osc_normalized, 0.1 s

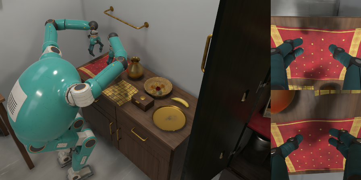R 534 159 91, 0 0 -100, -99 -14 0, 55, tips 0 -37 145, 12 35 146, -12 35 146. L 497 388 93, 0 0 -100, 99 14 0, 55, tips 0 37 146, 12 -36 147, -12 -36 147. Base. Camera -191 -1200 1213, 41 62 -67, 83 -56 -1

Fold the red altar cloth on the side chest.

[0.001, 0.000, -0.007, 0.000, 0.000, 0.000, 0.12, 0.000, 0.000, 0.000, 0.000, 0.000, 0.000, 0.000, 0.000, 0.000, 0.000, 0.000, -0.014, 0.000, 0.000, 0.000, 0.12, 0.000, 0.000, 0.000, 0.000, 0.000, 0.000, 0.000, 0.000, 0.000, 0.000, 0.000, 0.000]
